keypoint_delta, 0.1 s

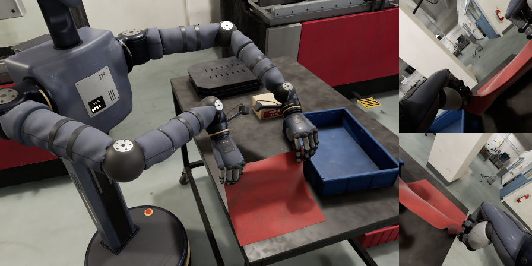R 55 649 599, 2 100 -8, 40 -8 -91, 0, tips 17 32 123, 19 47 124, 4 45 125, -12 47 122, -27 49 109. L 263 640 666, 12 90 -42, -11 44 89, 0, tips 16 -39 125, 23 -52 126, 3 -47 126, -13 -47 121, -27 -49 110. Camera 1616, -5 61 79, 100 8 0

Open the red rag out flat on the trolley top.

R499516498489497541492504533t499513496i500490497m501497498r500500500l500501500 L494518519500500500500501500t501477491i497514494m501506496r500500500l500500500
